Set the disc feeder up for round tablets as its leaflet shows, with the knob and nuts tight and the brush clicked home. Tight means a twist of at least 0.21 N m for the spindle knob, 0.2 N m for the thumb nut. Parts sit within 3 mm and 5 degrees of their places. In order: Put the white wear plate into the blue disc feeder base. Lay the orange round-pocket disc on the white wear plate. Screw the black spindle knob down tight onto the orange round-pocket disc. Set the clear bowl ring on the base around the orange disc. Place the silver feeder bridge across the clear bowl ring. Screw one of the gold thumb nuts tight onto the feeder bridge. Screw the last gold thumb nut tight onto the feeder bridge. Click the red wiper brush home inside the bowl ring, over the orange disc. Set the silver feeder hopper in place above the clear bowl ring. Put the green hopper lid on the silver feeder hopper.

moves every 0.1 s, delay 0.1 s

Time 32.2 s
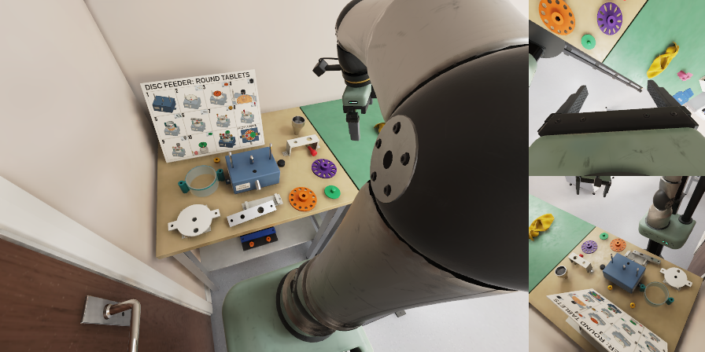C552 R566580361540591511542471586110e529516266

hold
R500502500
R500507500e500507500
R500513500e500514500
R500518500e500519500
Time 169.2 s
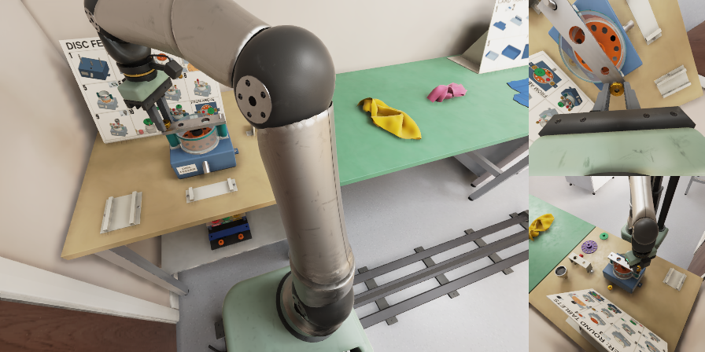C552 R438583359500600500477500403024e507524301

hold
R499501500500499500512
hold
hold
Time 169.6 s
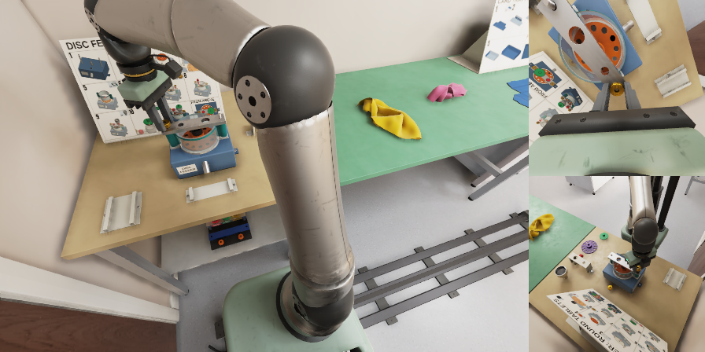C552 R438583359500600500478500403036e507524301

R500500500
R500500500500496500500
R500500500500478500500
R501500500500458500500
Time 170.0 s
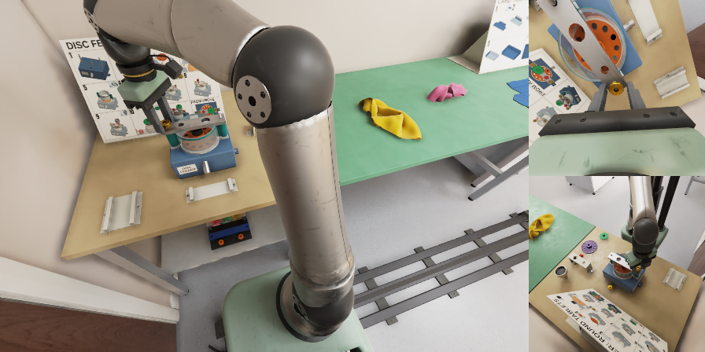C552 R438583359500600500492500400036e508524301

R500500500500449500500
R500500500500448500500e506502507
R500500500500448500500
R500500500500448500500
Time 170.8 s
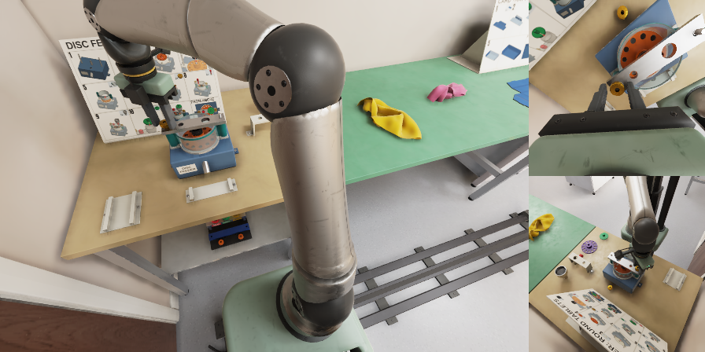C552 R438583359500600500600500494036e511525306

R500500500500448499500e506503510
R500500500500448500500
R501500501500448500500
R500500500500448500500
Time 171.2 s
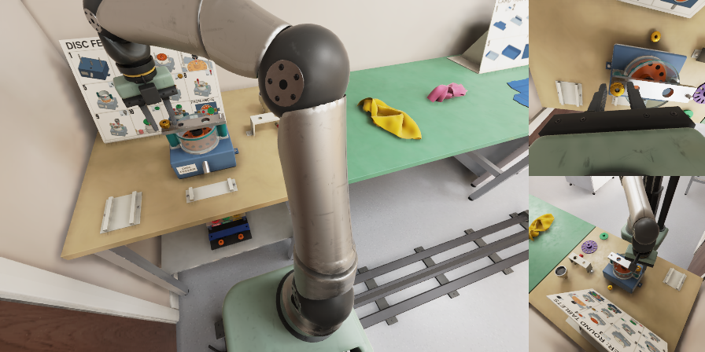C552 R438583359500600500574500567036e514526309

R500500500500448500500
R500500500500448500500
R500500500500448499500e506506513
R500500500500448499500
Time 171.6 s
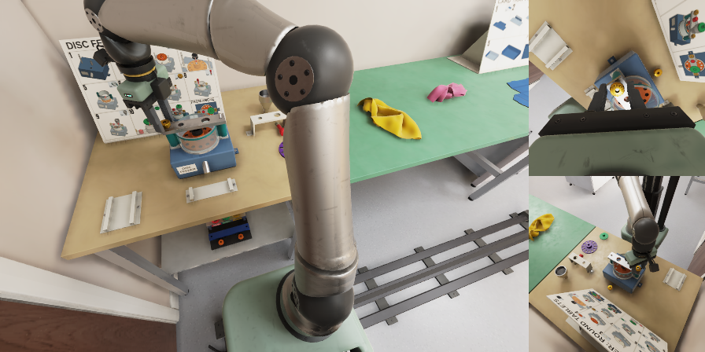C552 R438583359500600500504500600036e516528313

R500500500500448500500
R500500500500448500500
R500501500500448500500
R499501500500448500500e506509516
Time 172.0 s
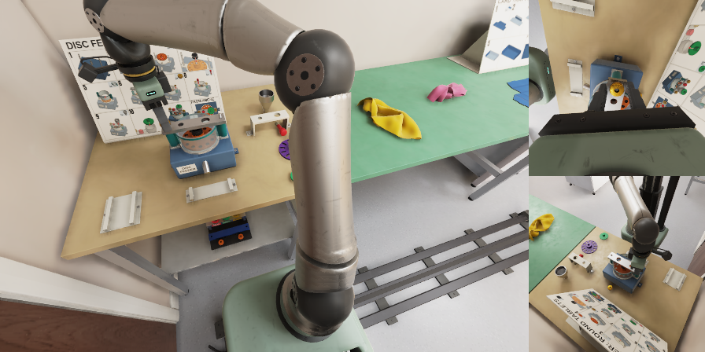C552 R438583359500600500431500573036e519530318

R500500500500448500500
R500500501500448500500
R500500499500449500500
R500500500500452499500
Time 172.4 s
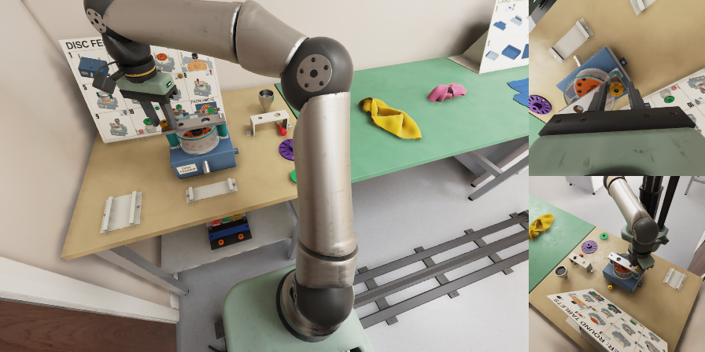C552 R438583359500600500400500502036e522535325

R500500500500470499500
R500500500500490500500
hold
R500500500
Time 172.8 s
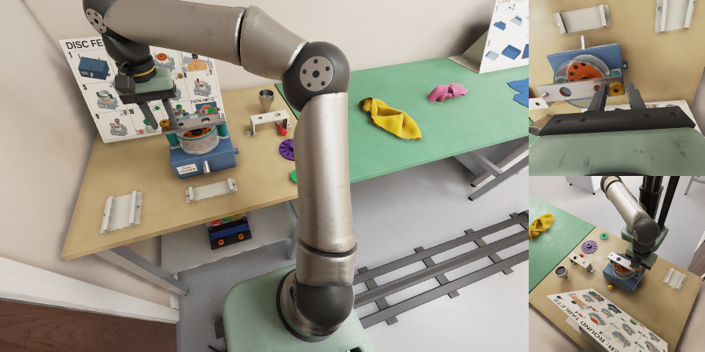C552 R438582359500600500403500475036e522536327

R500500500500500500464
R500500500
hold
hold
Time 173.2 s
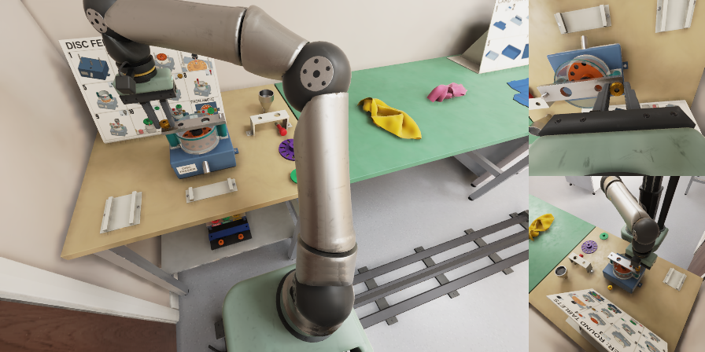C552 R438583359500600500403500475025e522536327

R499500500500504500500
R499500500500523500500e499497496
R499501500500542500500
R499501500500550500500
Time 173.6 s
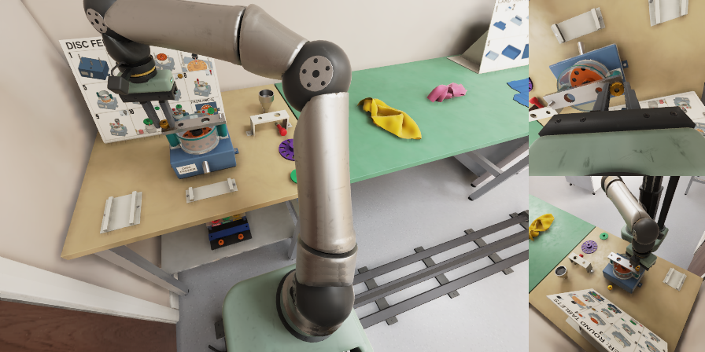C552 R438583359500600500400500508025e521535325

R499501500500552500500
R499501500500552500500
R499501500500552500500e495493487
R499501500500552500500
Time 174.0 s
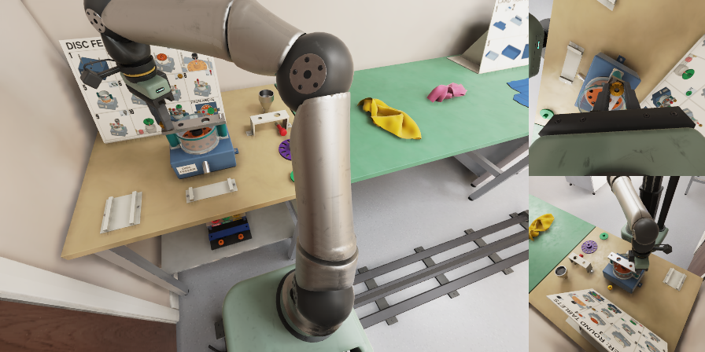C552 R438583359500600500436500577024e519531318

R499501500501552500500
R499501500501552500500
R499501500500552500500
R499501500500552500500
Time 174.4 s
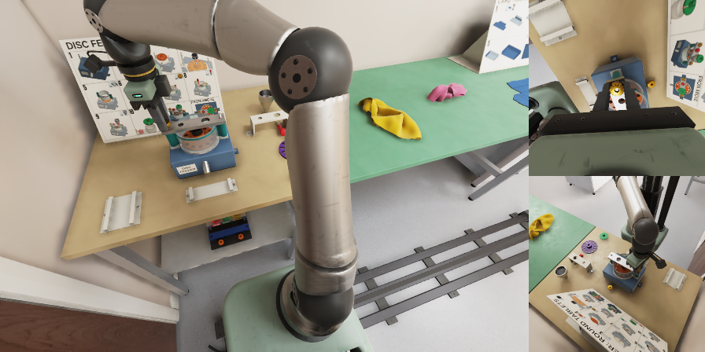C552 R438583359500600500510500599024e516528313

R499501500500552500500e496497492
R499501500500552500500
R499501500500552500500
R499501499501552500500
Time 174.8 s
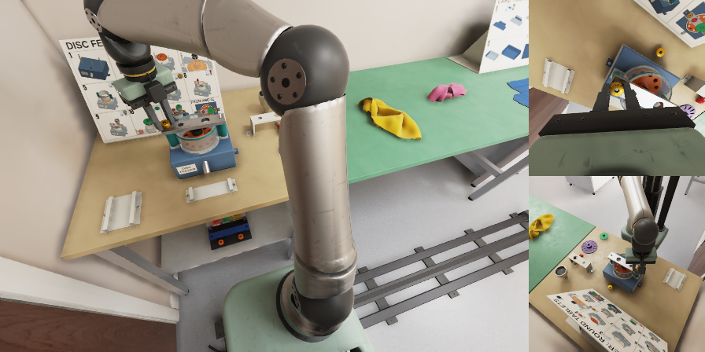C552 R438583359500600500578500562024e513526309

R499501499501552500500
R499501499500552500500
R499501499500552500500
R499501499500552501500e498499496
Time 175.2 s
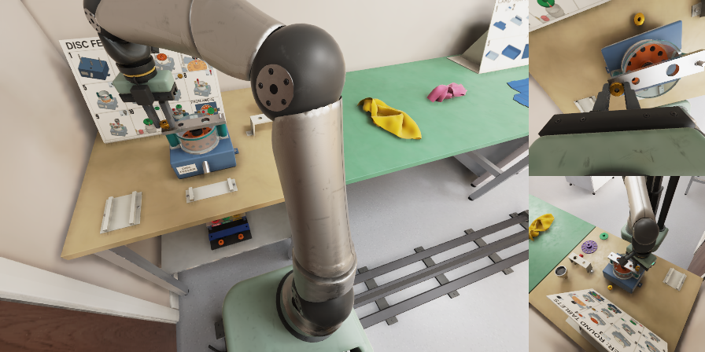C552 R438583359501600500599499487024e511525305

R499501499500552501500
R499501499500552501500
R499501499500552500500
R499501499500552500500
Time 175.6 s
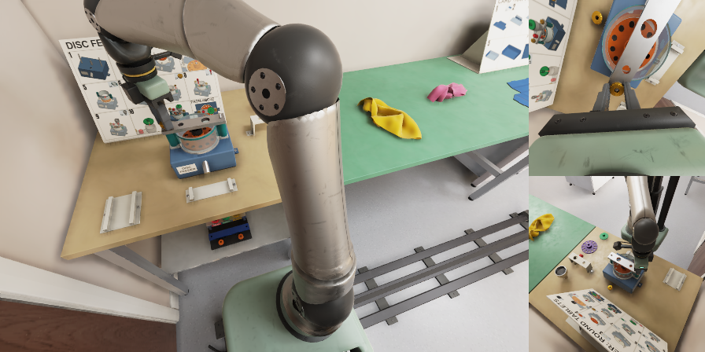C552 R438583359500600500560500420024e509525303

R499501499500552500500
R499501500500552500500
R499501500500549500500
R499501500500531500500
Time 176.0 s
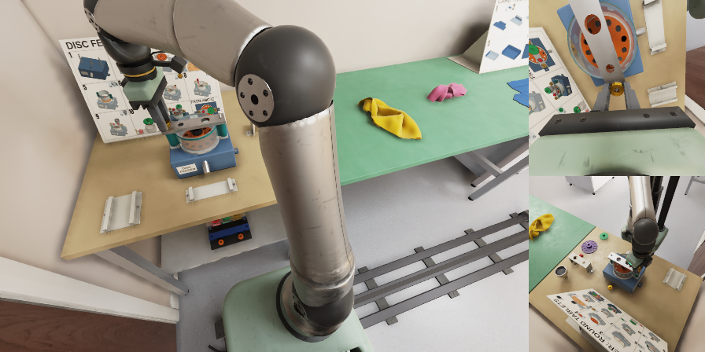C552 R438583359500600500482500402026e507524301

hold
hold
hold
R500501499500500500514
hold
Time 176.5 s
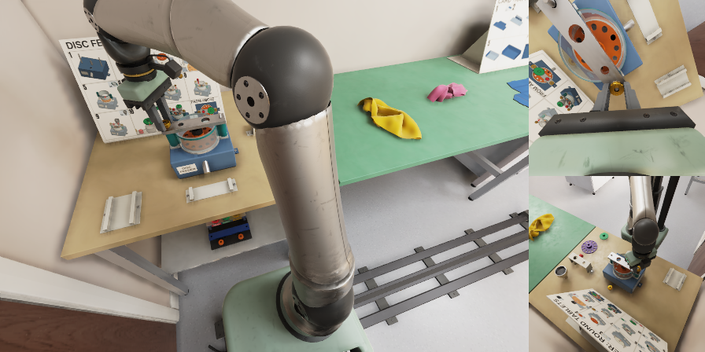C552 R438583359500600500478500402025e507524301

hold
hold
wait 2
R500500501500500500461
hold
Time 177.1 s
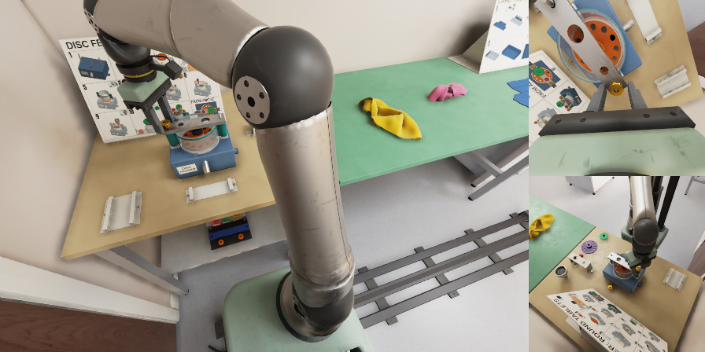C552 R438583359500600500478500402037e507524301

R500500500
hold
R500500499500504500500
R500500499500512500500
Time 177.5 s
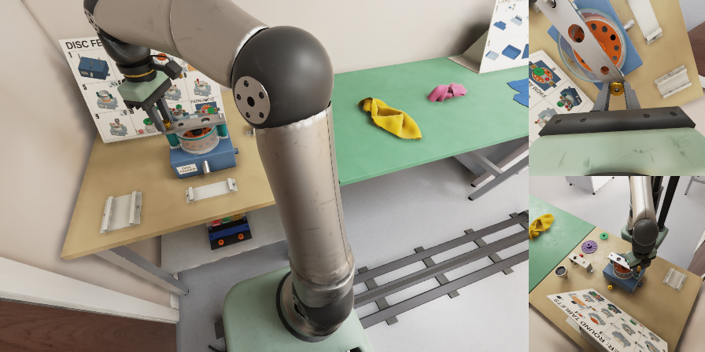C552 R438583359500600500476500403025e507524301

R500500499500513500500
R500500499500507500500
hold
hold
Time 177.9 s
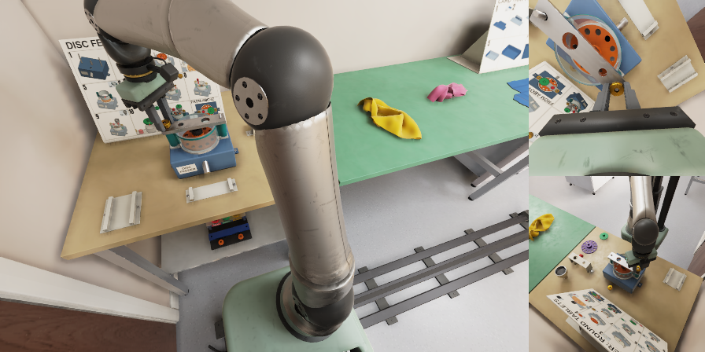C552 R438583359500600500465500406025e507524300

R500500499500508500500
R500500499500515500500
R499500499500514500500
R499500499500511500500
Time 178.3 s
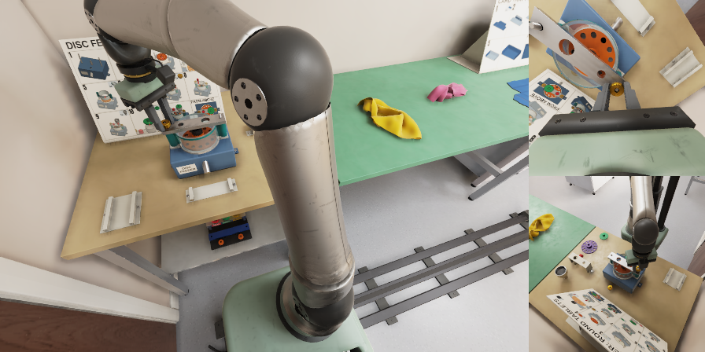C552 R438583359500600500451500413025e506524300

hold
R500500499
hold
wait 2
R500500499500501500514
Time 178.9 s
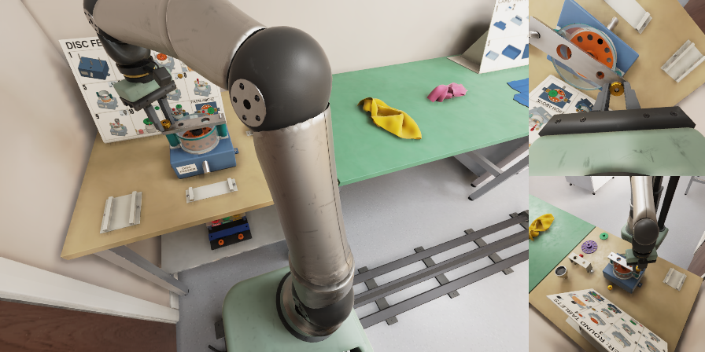C552 R438583359500600500447501415027e506524300

hold
hold
hold
R500493500
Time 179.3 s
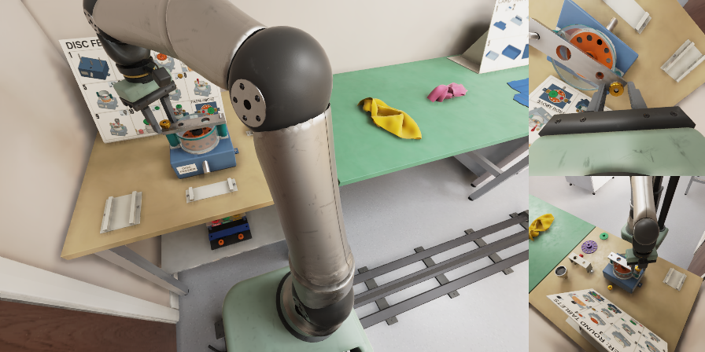C552 R438583359500600500446501416039e506524300

R500486500
R499480501
R499477504499498500500
R498481512499491500500
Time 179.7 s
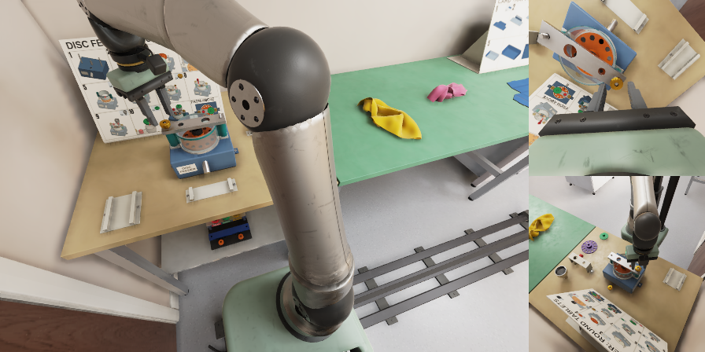C552 R438575360500600500447500415039e506525300

R497489521499484500503
R497498528498472501500
R500505533497461501500
R502510533497456501500
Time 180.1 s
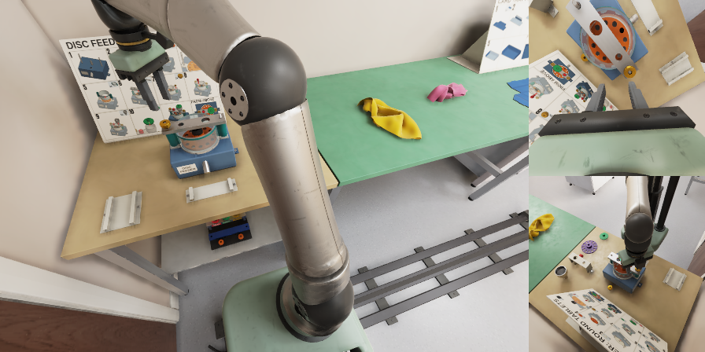C552 R437573371500600497486497401042e501531311

R504514529497454502500
R506516525497454503500
R508517524496454503500e503518526
R509519521496453503500e505517524
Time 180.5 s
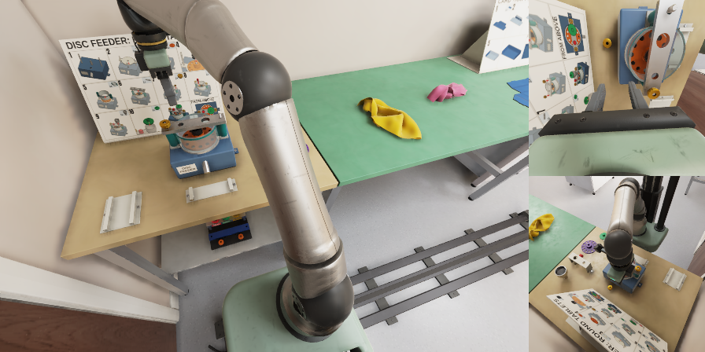C552 R440579383500600492553493416042e500539323

R511522519497454504500e508513520
R513524516497454505500
R516526515497455506500
R517528511497461505500
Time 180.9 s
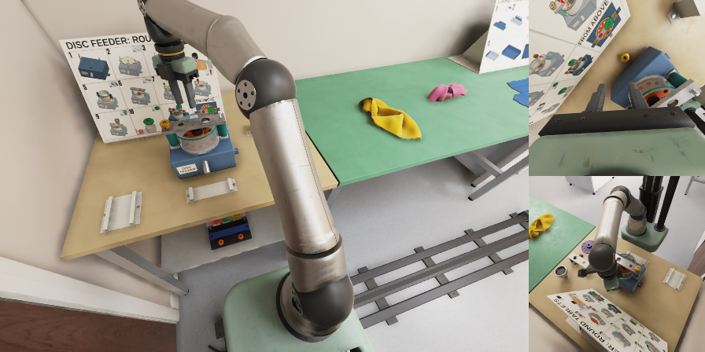C552 R445590390500599487595496470042e505544331

R517527507498469504500
R514523503498480503500
R511518500499491501500
R507513499500497500500
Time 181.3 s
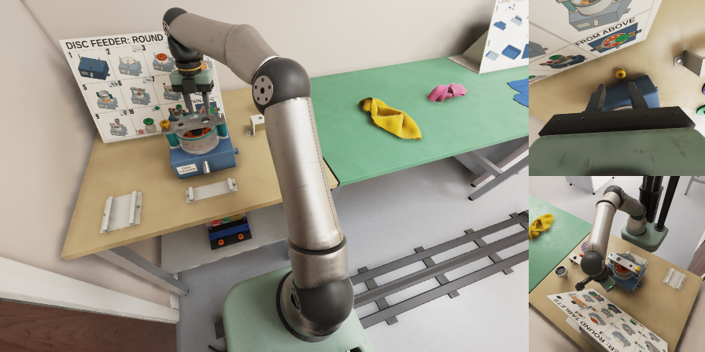C552 R452600392501599484600500502042e511544333

R503508499
R502505500
hold
R500501500
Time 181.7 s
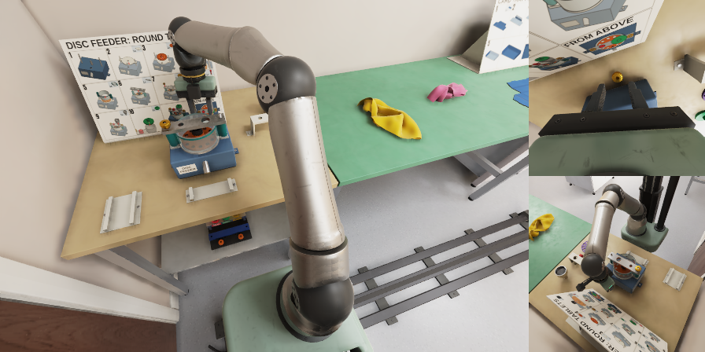C552 R453603392501599485600500503042e512543333

hold
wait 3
R500506499
R500513497
R501519496
